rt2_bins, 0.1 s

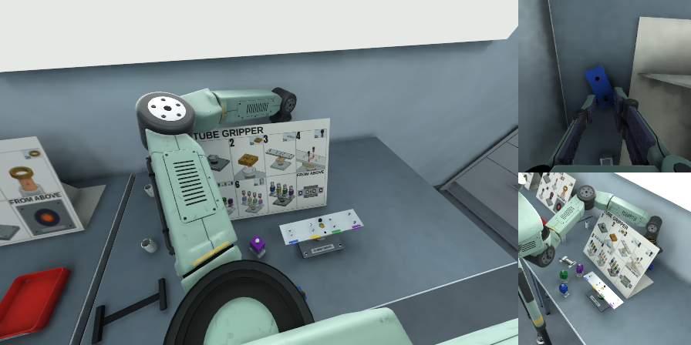R 745 -202 40, -1 0 -100, -100 0 1, 28. Base. Head -12 48. Camera 233 -17 543, 65 -14 -74, -21 -98 0

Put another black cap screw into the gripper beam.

0 128 128 128 128 128 128 195 128 128 128 128 128
